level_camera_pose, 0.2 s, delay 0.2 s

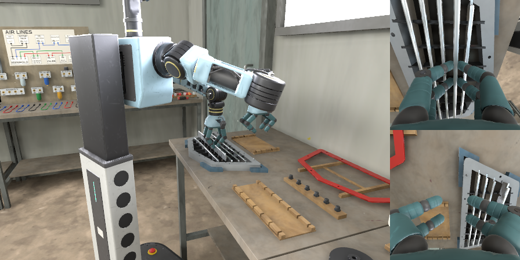R 248 339 1067, 0 100 0, -95 0 -31, 37, tips 19 -27 111, 19 27 111, -19 27 111, -19 -27 111. L 76 407 1126, -4 100 0, -95 -4 -31, 1, tips 18 10 130, 19 -8 130, -19 -8 130, -19 10 130. Base. Camera 467, -1 29 96, 100 2 0
R562585517500600500405500469037t500500500i500500500m500500500r500500500 L519602531496600500405496469001t500500500i500500500m500500500r500500500 B500500500

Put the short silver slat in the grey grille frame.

Rm500501500r500499500 L519604531496600502405497469000t500481490i500530479m500529481r500472483
